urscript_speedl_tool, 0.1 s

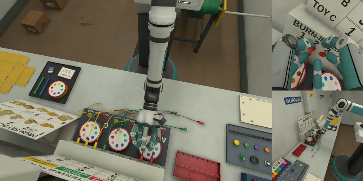R -3 630 18, -18 29 -94, -90 34 28, 36, tips 0 -26 147, 25 -8 147, 15 21 146, -15 21 147, -25 -8 146. Base. Camera 819, -5 92 39, 100 6 0

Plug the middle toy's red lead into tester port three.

speedl(in_tool([-0.031, -0.140, -0.141, 0.47, -0.36, -0.36]), a=5)
rq_move(197)
set_thumb([0.000, 0.000, 0.000])
set_index([0.000, 0.000, 0.000])
set_middle([0.000, 0.000, 0.000])
set_ring([0.000, 0.000, 0.000])
set_little([0.000, 0.000, 0.000])
set_base([0.000, 0.000, 0.00])
